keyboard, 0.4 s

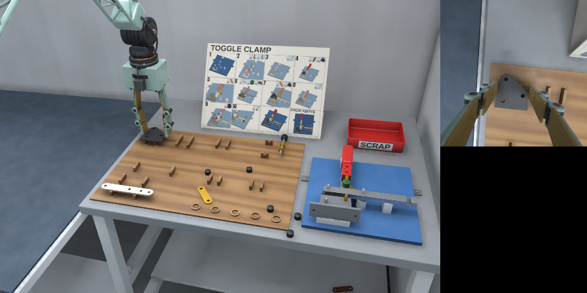R -265 704 1189, 0 100 0, 95 0 -30, 77. Base. Camera 744, -3 55 83, 100 6 0

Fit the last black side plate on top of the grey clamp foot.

> d4 r10 s2 x9
